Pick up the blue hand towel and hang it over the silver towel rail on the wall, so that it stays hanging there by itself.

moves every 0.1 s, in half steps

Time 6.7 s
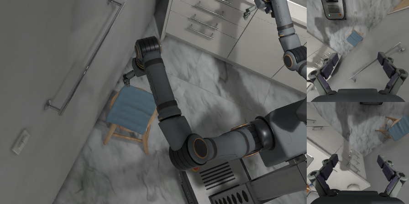C569 R656859500500600500407500464106e684829428 L519793381500600500407500464106e551749307

R504498498 L504498498
R504500498 L504500498
R504504498e498502502 L504504498e501502506
R502512498e498510502 L504512498e501510506
R502522498e498520502 L504520498e503518506
R502528498e498526502 L504528498e503526506
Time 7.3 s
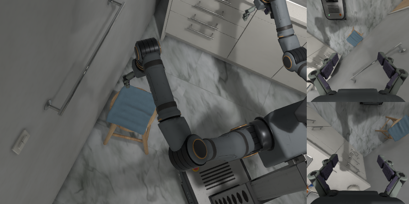C569 R656862500500600500407500464106e684831428 L519796381500600500407500464106e551751307

R504536498e500534502 L504536498e503534506
R504544498e500542502 L504544498e501542504
R504552498e500548502 L504550498e501548504
R504558499e500550500 L504556498e498554502
R504562499e500552500 L504560498e496556502
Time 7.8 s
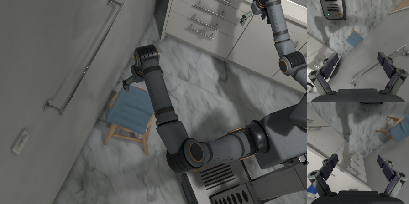C569 R656873500500600500407500464106e684841428 L519807381500600500407500464106e550761307

R504556498e500550500 L504556498e498552502
R502550498e498548502 L504550498e501548504
R502548498e498548502 L504550498e501548504
R502550498e498548502 L506550497e501548504
R504552498e500548502 L504552498e501548504
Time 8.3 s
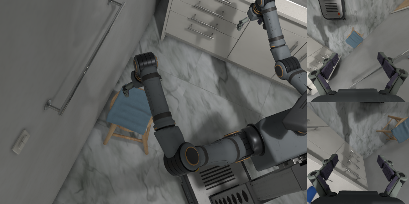C569 R656885500500600500407500464106e685852428 L519819381500600500407500464106e550773306

R504548499e500546502 L504548498e503544506
R504550499e500548502 L504548498e503546506
R502550500e498548502 L504550498e502548504
R502550498e498550502 L504550498e503548506
R502552498e498550502 L504552498e501550504
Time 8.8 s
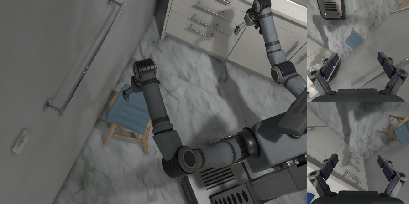C569 R656896500500600500407500464106e685863428 L519830381500600500407500464106e550785306

R504550498e500550502 L504550498e503548506
R504552498e500550502 L504552498e501550504
R504550498e500550502 L504550498e501548504
R502550498e498548502 L504548498e501546504
R502548498e498546502 L504546498e503546506
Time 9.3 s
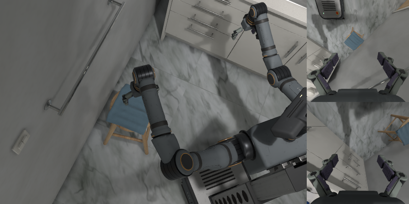C569 R656908500500600500407500464106e685875428 L519842381500600500407500464106e550796306

R502548498e498548502 L504546498e503546506
R504550499e500550502 L504550498e501548506
R504550499e500550502 L504552498e501548506
R504554499e500550502 L504554498e501550504
R502552498e498550502 L502550498e501548504
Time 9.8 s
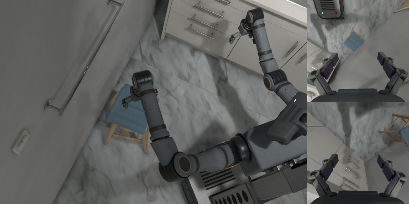C569 R656919500500600500407500464106e685886428 L519853381500600500407500464106e550807306

R502552498e500550500 L502552498e501550504
R502548498e498548502 L502548498e503546506
R502550498e500550502 L504550498e501548504
R502550498e500550502 L504550498e501548504
R502552498e500550502 L504550498e501550504
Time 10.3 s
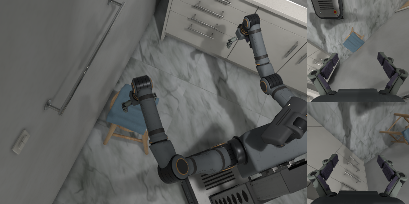C569 R656930500500600500407500464106e685898428 L519865381500600500407500464106e550819306

R502552500e500550502 L504550498e501548504
R502550500e500548502 L504548499e503546506
R504550499e500548502 L504550499e501548504
R504548498e500548502 L504548498e501546504
R504548498e500548502 L504548498e501548504
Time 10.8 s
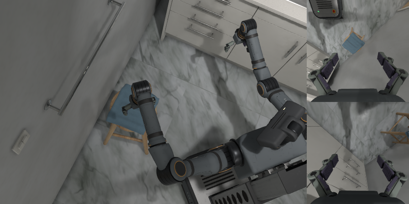C569 R656942500500600500407500464106e685909428 L519876381500600500407500464106e550830306

R502548498e498548502 L502548498e501548504
R502548498e498548502 L502548498e503548506
R502550500e498550502 L502550498e501548504
R502550500e500550502 L504550498e502548504
R502546500e498548502 L504546498e505546505
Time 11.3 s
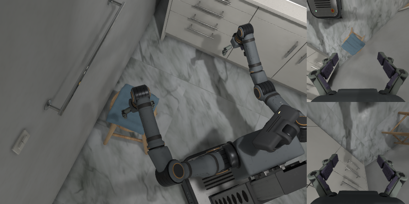C569 R656953500500600500407500464106e684920428 L519887381500600500407500464106e550841306

R502540498e499546504 L504538499e509540507
R502530498e498538502 L502530500e507530507
R502522498e500526502 L504522498e505522505
R502514498 L504514498
hold
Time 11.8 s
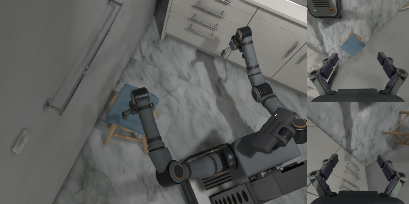C569 R656958500500600500407500464106e684928429 L519893381500600500407500464106e551848307

hold
hold
hold
L500500498
L494502497502498502500
L483506496504496501500
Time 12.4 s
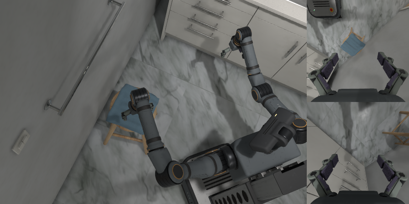C569 R656959500500600500407500464106e684928428 L518894381500600501407500463106e551849307

L471512494506492503500
L457520493508488503500
L444530491508484503500
L434542490510480503500
L426554489512476502500
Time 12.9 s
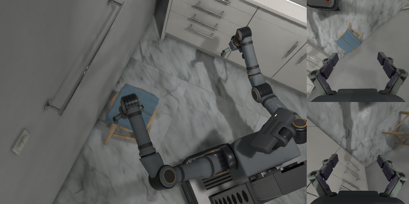C569 R656959500500600500407500464106e684928428 L507900380498600507412502453106e545859305

L420568492512472502500
L419584494512468502500
L419600498510464503500
R504500499 L426616504510462501500
L435632508508462499500e478634531
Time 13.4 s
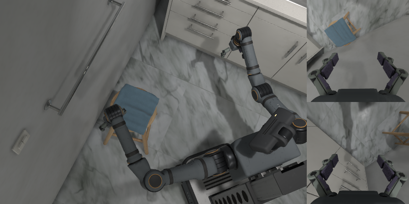C569 R656959500500600500407500464106e684928428 L489920380496599516426507433106e537883305

L448644517505462495500e487644542
L463654527501462496500
L481660537499462494500
L498662549495464495500
L518658558493466495500
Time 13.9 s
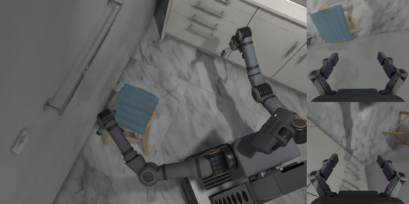C569 R656959500500600500407500464106e685928428 L483954387497599515447511416106e536913317

L535652566491470495500
L552642572489474495500
L564628572490478497500
L572610573490484497500
L574594571490486499500
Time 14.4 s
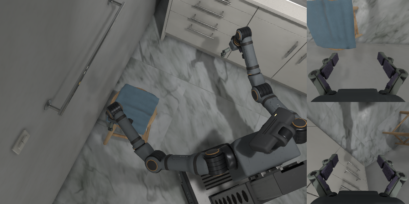C569 R656959500500600500407500464106e684929428 L494984403500600507463506407106e546935335

L573576567490490499500
L568562560492492499500
L561546549492496501500
L549534538494498501500
L536520526496498501500
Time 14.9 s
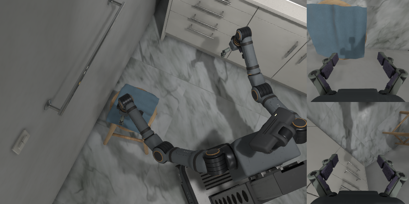C569 R656959500500600500407500464106e684929428 L507996414500600500468500405106e556943348

L522510515
hold
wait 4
L502496498
L504494498
hold
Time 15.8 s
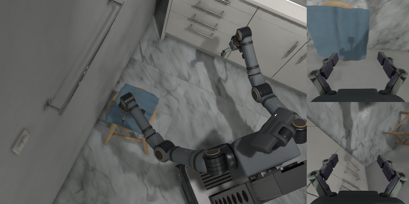C569 R656959500500600500407500464106e684929428 L509997416500600500468500405106e558944350

hold
hold
L502514498500500500492
L501532496500500500476
L501562496
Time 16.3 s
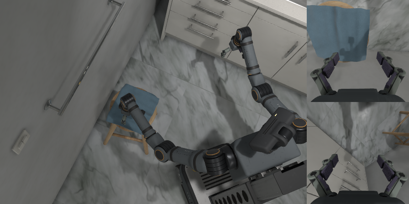C569 R656959500500600500407500464106e684929428 L509999415500600500468500405098e558944350

L501578496500500502471
L501588496
L501584496500502502491
L501574496
L502562498
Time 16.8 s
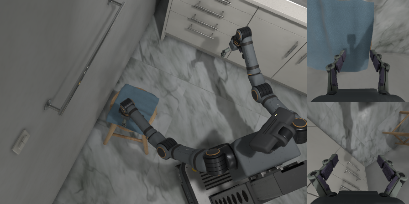C569 R656959500500600500407500464106e684929428 L509999415501600499468500405070e561945354

L502552500
L502542500
L502534498
L502528500
hold
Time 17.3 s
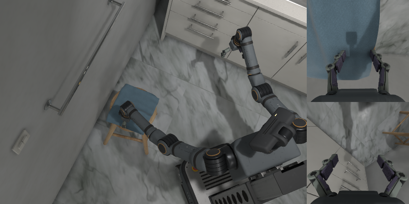C569 R656959500500600500407500464106e684929428 L509999415500600500467500405071e562943359

L502508498
hold
hold
hold
L501502496500498500490
L501498496500498500490
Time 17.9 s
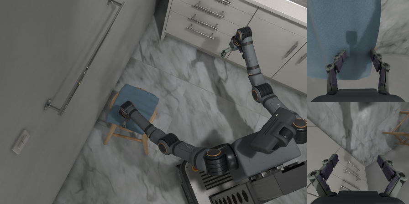C569 R657959500500600500407500464106e684928428 L509999415500600500467500405071e562943359

L501494496500500500490
L501492496
L501492496
L502492498
hold
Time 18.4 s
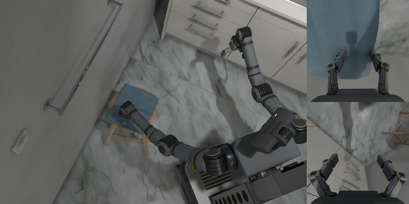C569 R656959500500600500407500464106e684928428 L509999415500600500467500405066e562944358

L502496498500500500490
L502498498500500500490
L502498498500500500490
L502498498500498500490
L502500498500500500490
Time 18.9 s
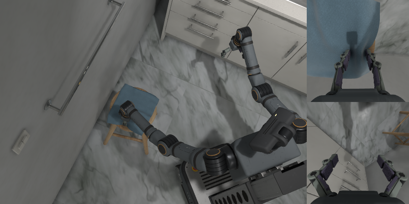C569 R656959500500600500407500464106e684929428 L509999415500600500467500405042e562944358

L501500496500500500490
hold
L503500496498500500497
hold
hold
